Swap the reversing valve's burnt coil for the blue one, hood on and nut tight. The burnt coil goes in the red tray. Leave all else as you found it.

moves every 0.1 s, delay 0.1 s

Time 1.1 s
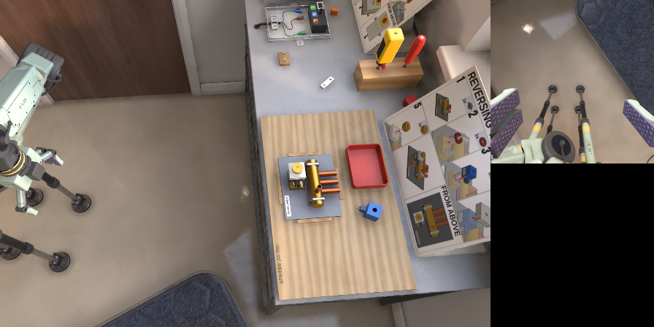C566 R376722332500600500483500402120e364705410

hold
R500498500
R500493500e500492500
R500485500e500484500
R500478500e500479500
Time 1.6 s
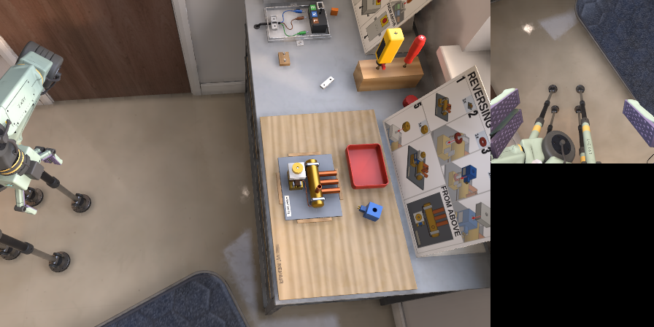C566 R376720332500600500483500402120e364704410

R500473500e500477498
R500474500e500477498
R500478500e500478500
R500479500e500478500
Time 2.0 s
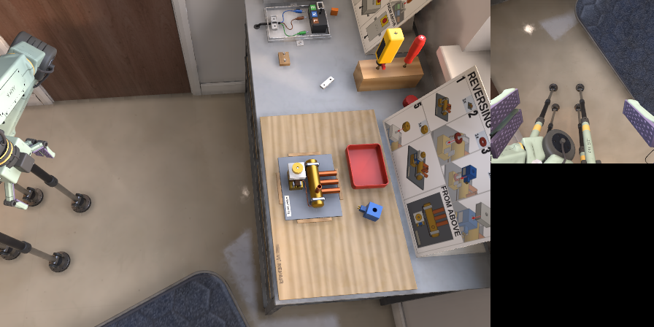C566 R376711332500600500483500402120e364695409

R500479500e500478500
R500479500e500479500
R500479500e500479500
R500479500e500479500
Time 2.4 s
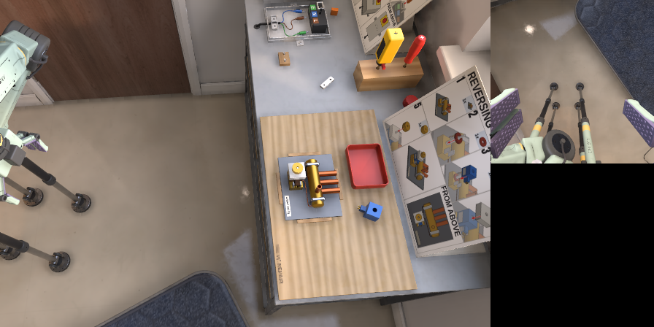C566 R376701332500600500483500402120e364686409

R500479500e500479500
R500483500e500481501
R500489500e500484502
hold
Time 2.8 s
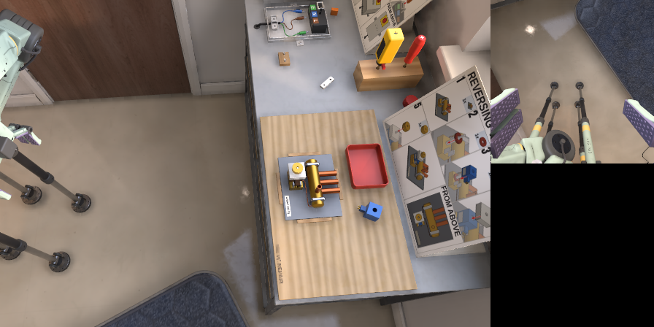C566 R376693332500600500483500402120e364677410

R500499500
hold
hold
hold
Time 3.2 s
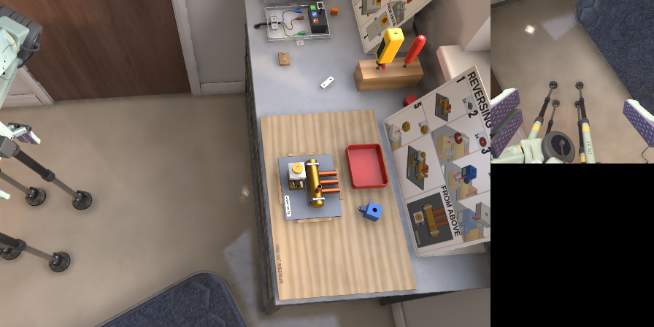C566 R376692332500600500483500402120e364675410

B501500500
B506502500
B513504500
B521506500
B529507500
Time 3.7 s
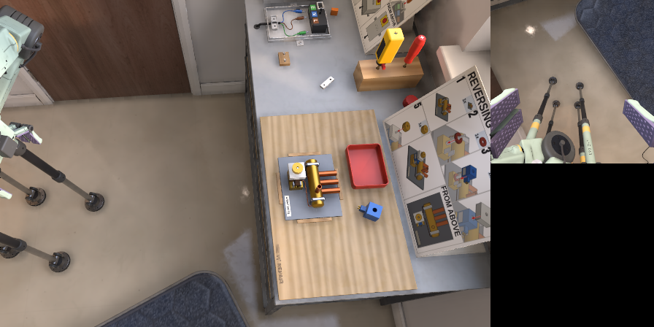C566 R378692332500600500483500402120e366675410

B537510500
B544512500
B551514501
B557515501
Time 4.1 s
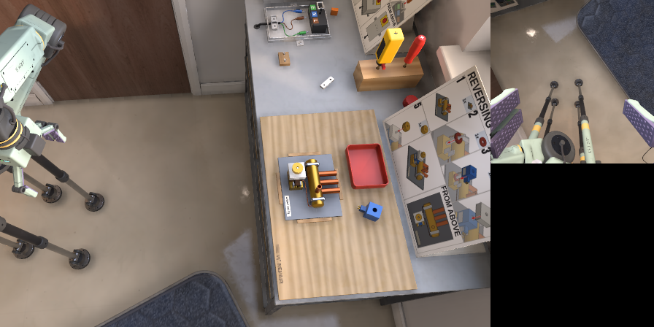C566 R392692334500600500483500402120e381675412

B560516500
B563517500
B567518500
B571519500
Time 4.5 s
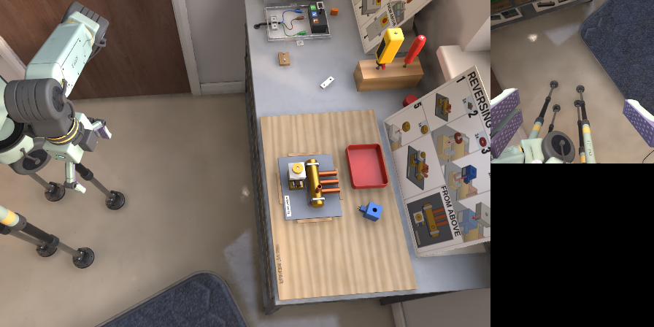C566 R415692336500600500483500402120e406675414

B571519500
B571519501
B571519501
B569519500
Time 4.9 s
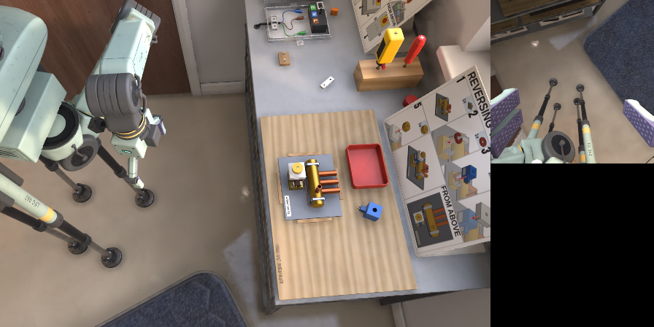C566 R449692339500600500483500401120e437675417

B566518500
B563517500
B559516501
B556515500
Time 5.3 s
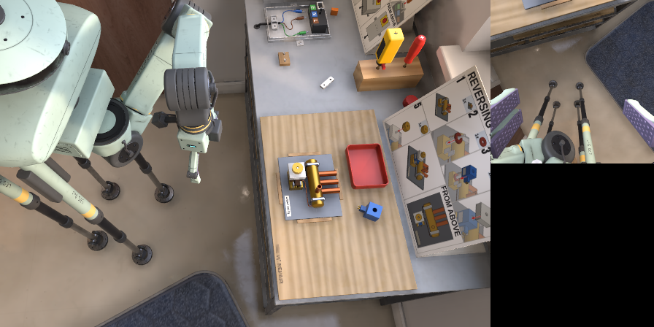C566 R478692342500600500483500401120e466675420

B549513500
B544511500
B536510501
B530508500
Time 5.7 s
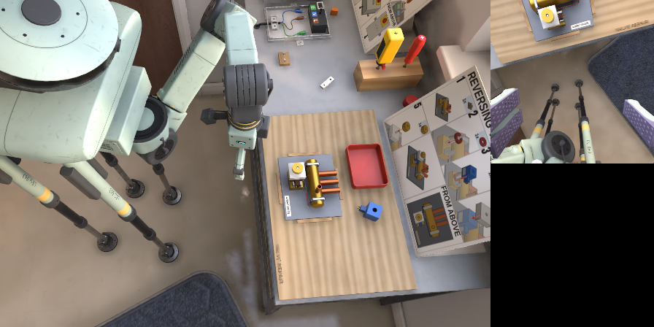C566 R500692344500600500483500401120e488675422

B522506500
B514503500
hold
hold
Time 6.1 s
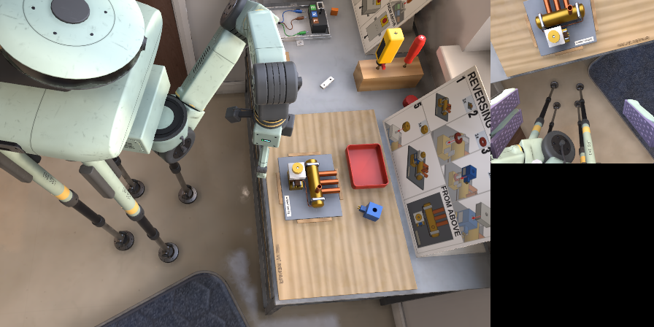C566 R511692345500600500483500401120e498675423

hold
hold
hold
R510509502500497500460
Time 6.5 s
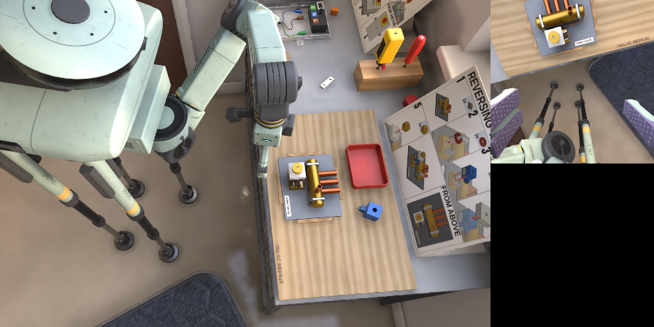C566 R510692345500600500483500401120e498675422

R519517505500495500460
R523521507500493500460
R522520507500493500460
R521520507500493500460
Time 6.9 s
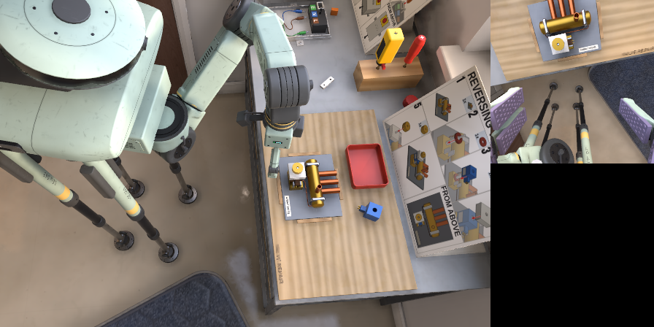C566 R517698346500600500489500401109e500678425

R521521507500493499460e500509508
R522521507500493499460
R522521507500493500463
R522521507500493500500
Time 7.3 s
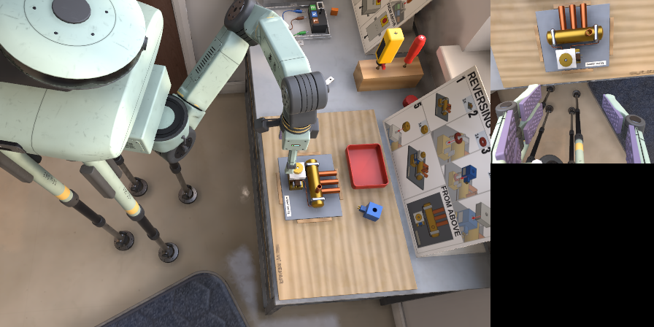C566 R526707349500600500499500400073e500683428

R521522507500494499500
R514525505500496499500
R505528501e500511507
R500529499
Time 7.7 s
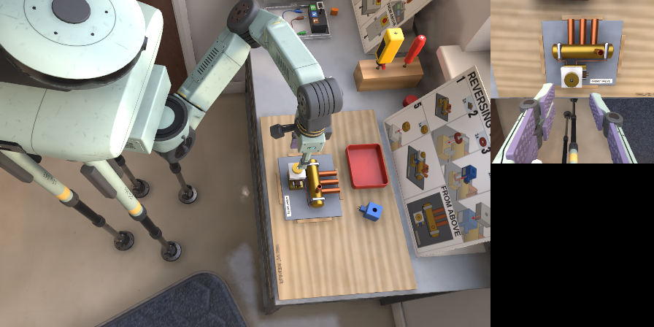C566 R533715352500600500507500400046e502688430

R500527499
R500517500
hold
hold
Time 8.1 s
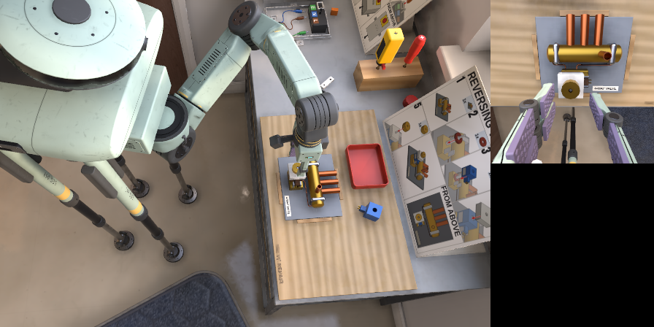C566 R534727352500600500508500400046e502692432

hold
R500506500500500500495
R500513501
R500517501
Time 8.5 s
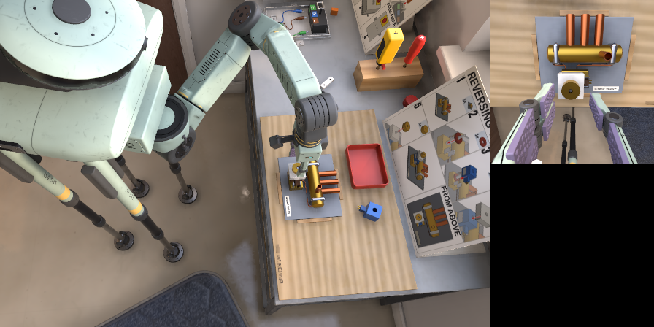C566 R534727352500600500508500400044e502692432

R500516501
R500514501
R500513500
R501509500
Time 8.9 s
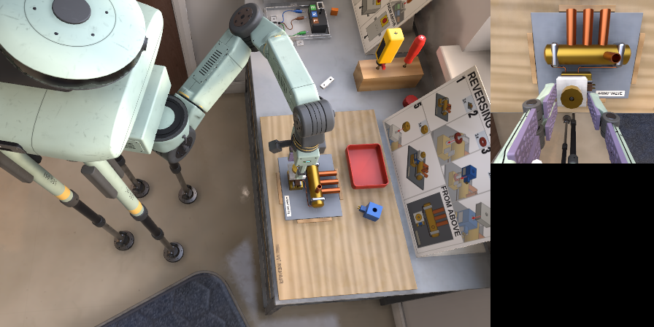C566 R534733352500600500508500400041e503696434

hold
hold
hold
R500500500500500500484
R501501500
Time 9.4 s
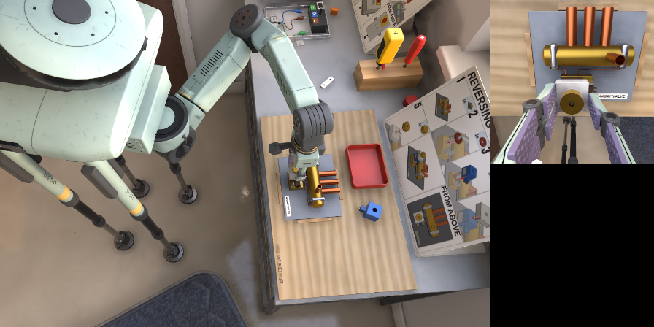C566 R534736352500600500508500400041e503697434

hold
hold
hold
R500500501500500500490
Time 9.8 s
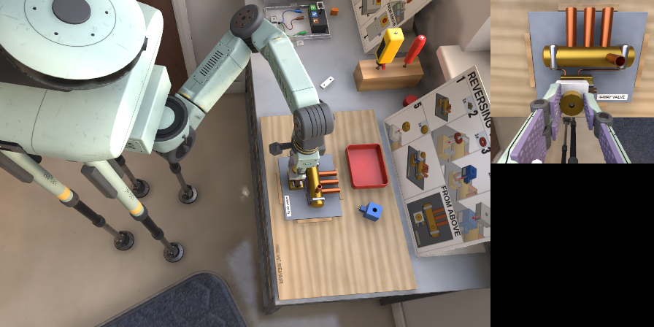C566 R534737352500600500508500400028e503697434

R500500501500500500490
R500500501500500500490
hold
hold
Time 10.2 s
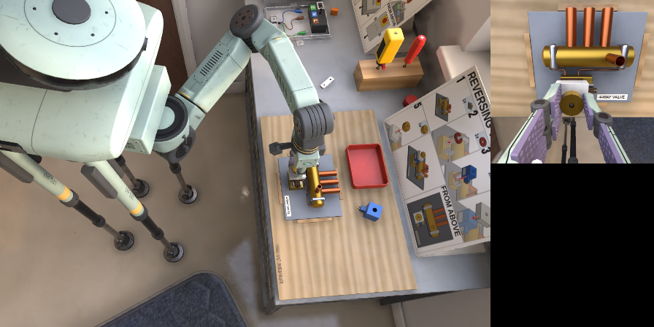C566 R534737352500600500508500400027e503697434

R500500500500499500500
R500500500500498500500
R500500500500497500500
R500500500500497500500
R500500500500497500500
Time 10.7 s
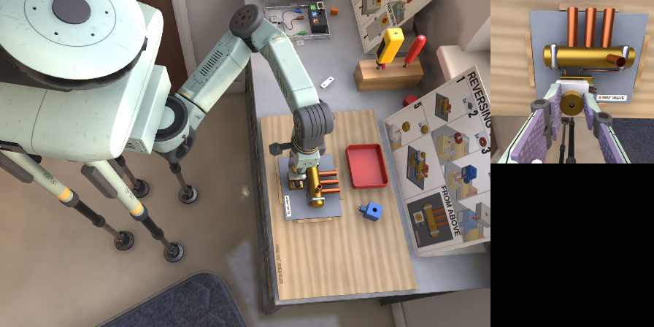C566 R534737352500600500510500401027e503697434

R500500500500497500500
hold
R500500500500498500500
hold
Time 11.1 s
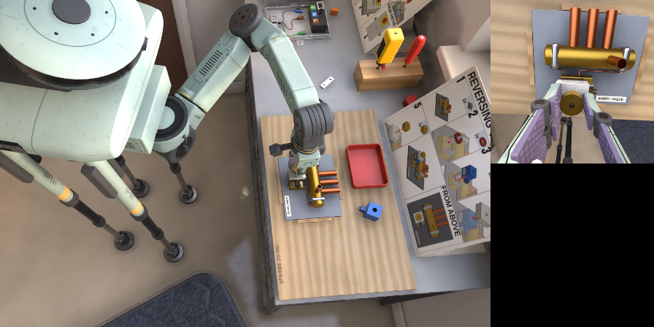C566 R534737352500600500513500401027e503696434

hold
R500500500500499500500
R500500500500498500500
R500500500500498500500
R500500500500497500500
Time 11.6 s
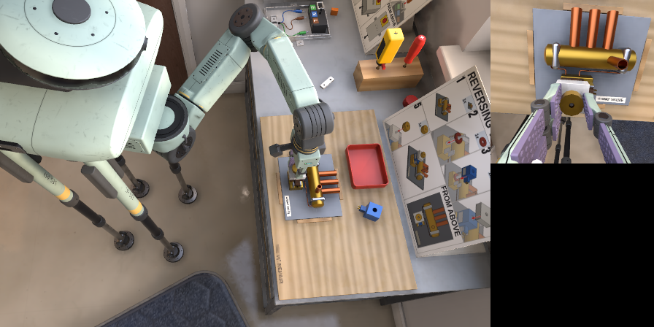C566 R534737352500600500515500401027e502696434

R500500500500497500500
R500500500500497500500e498495500
R500500500500497500500
R500500500500497500500
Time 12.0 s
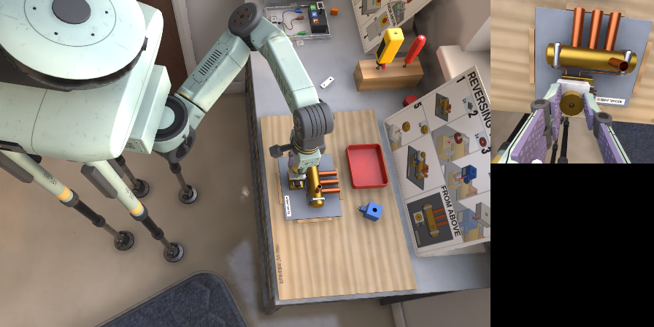C566 R534737352500600500519500402027e502695435

R500500500500497500500
R500500500500497500500
R500500500500497500500
R500500500500497500500
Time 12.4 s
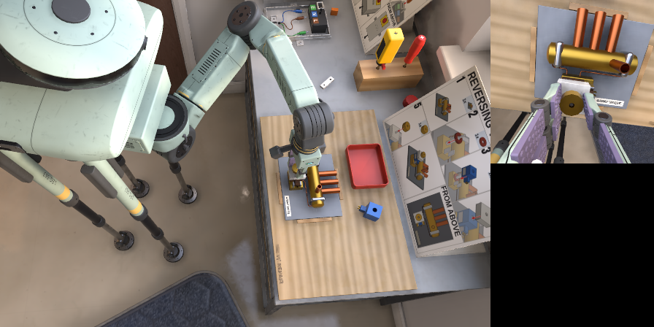C566 R534737352500600500522500402027e501694435

R500500500500497500500
R500500500500497500500
R500500500500497500500
R500500500500497500500
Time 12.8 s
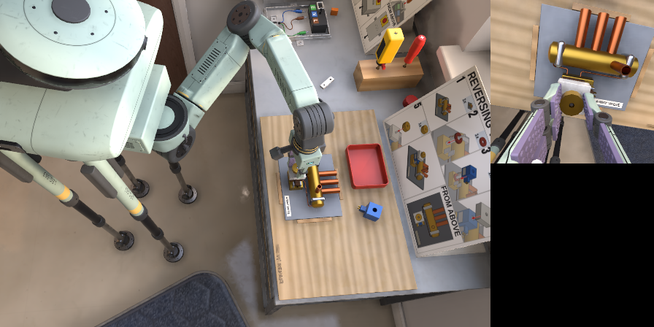C566 R534737352500600500526500404027e501694435

R500500500500497500500
R500500500500497500500
R500500500500497500500
R500500500500497500500
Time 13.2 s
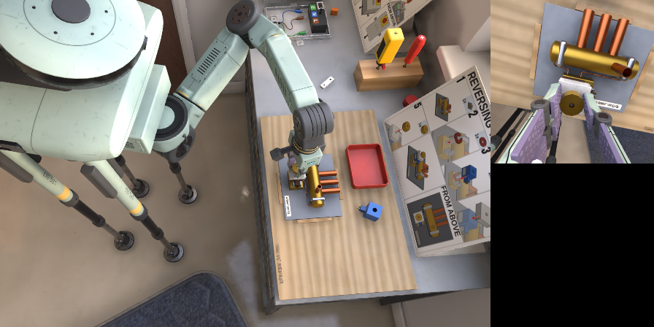C566 R534737352500600500530500405027e501693435

R500500500500497500500
R501500500500497500500
R501500500500497500500
R500500500500497500500
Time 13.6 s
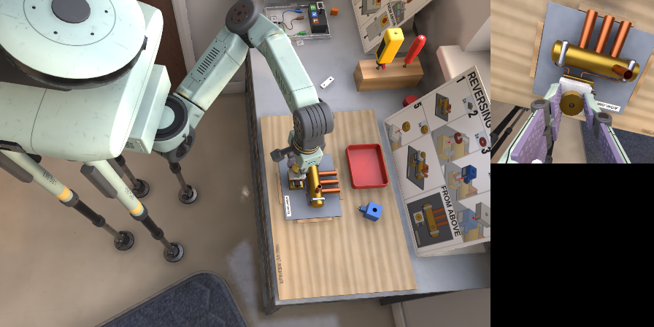C566 R534737352500600500534500406027e500693435

hold
hold
hold
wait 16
R500500500500500500515
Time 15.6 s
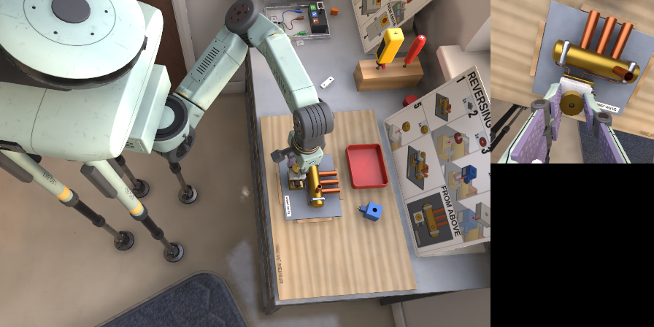C566 R534737352500600500536500407027e500692435

hold
hold
hold
hold
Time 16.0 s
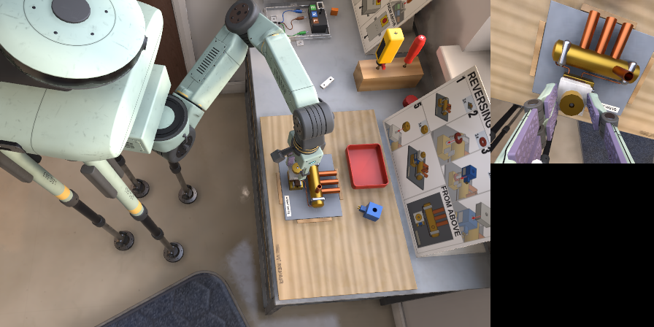C566 R534737352500600500536500407039e500692435

hold
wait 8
R500500500500507500500
R500500500500519500500
R500500500500529500500
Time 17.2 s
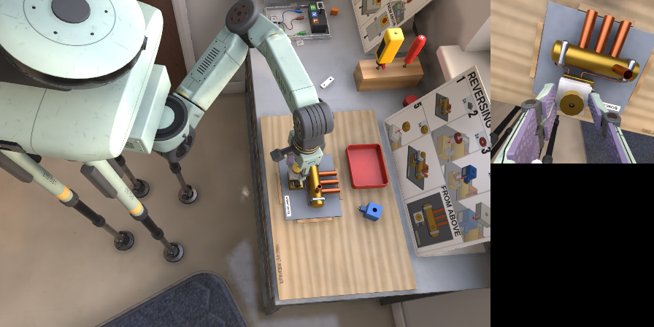C566 R534737352500600500530500404042e500693435

R500500500500532500500
R500500500500532500500
R500500500500531500500
R500500500500531500500
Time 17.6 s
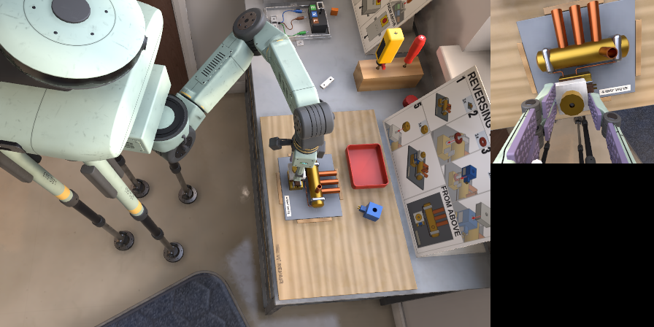C566 R534737352500600499484499401042e505700434

R500500500500532500500
R500501500500532500500
R500500500500525500500
R500500499501513500500
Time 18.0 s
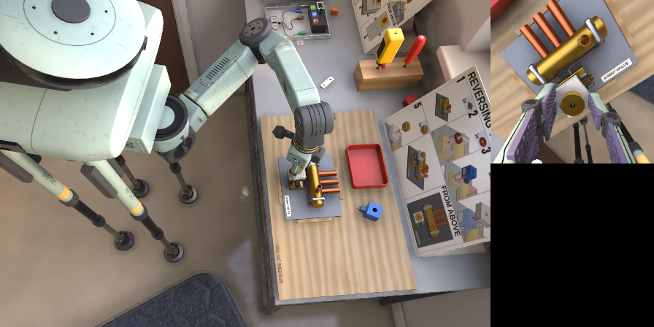C566 R534737352500600499442499418042e509708433

hold
hold
R500500501
hold
